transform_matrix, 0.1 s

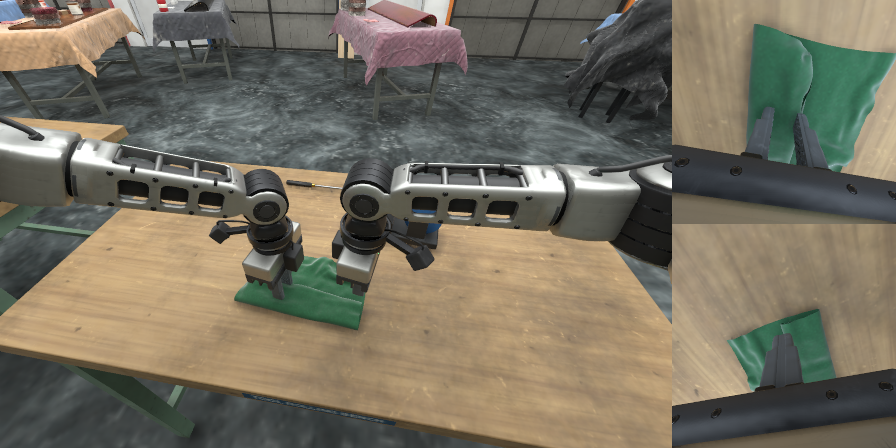R 413 -24 909, 1 0 -100, -96 29 -1, 0. L 431 119 877, 0 0 -100, 96 -29 0, 24. Base. Camera 123 4 1325, 73 3 -68, 5 -100 0
right matrix: -0.295 -0.956 0.006 0.413 -0.956 0.295 -0.001 -0.024 -0.001 -0.006 -1.000 0.909; gripper: 0.000
left matrix: 0.286 0.958 -0.001 0.431 0.958 -0.286 0.000 0.119 0.000 -0.001 -1.000 0.877; gripper: 0.024
base: 0.000 0.000 0.000

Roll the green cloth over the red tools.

right matrix: -0.295 -0.955 0.006 0.412 -0.955 0.295 -0.001 -0.024 -0.001 -0.006 -1.000 0.908
left matrix: 0.285 0.959 -0.001 0.426 0.959 -0.285 0.001 0.120 0.000 -0.001 -1.000 0.876
